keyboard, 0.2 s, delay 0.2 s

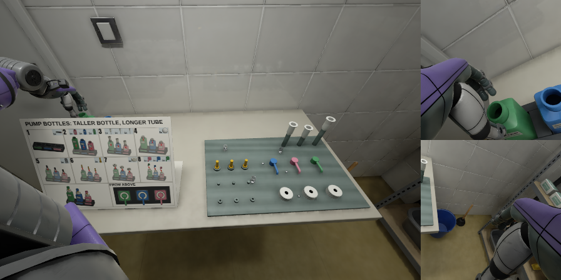R 541 147 -28, 0 100 0, 60 0 80, 96, tips 15 -12 123, 21 106 124, 4 106 125, -13 107 122. L -497 376 514, -1 100 0, 25 0 -97, 49, tips 15 -15 125, 24 -78 125, 6 -79 126, -10 -40 66. Base. Head 37 46. Camera 554, 0 72 70, 100 0 0

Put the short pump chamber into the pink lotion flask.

-
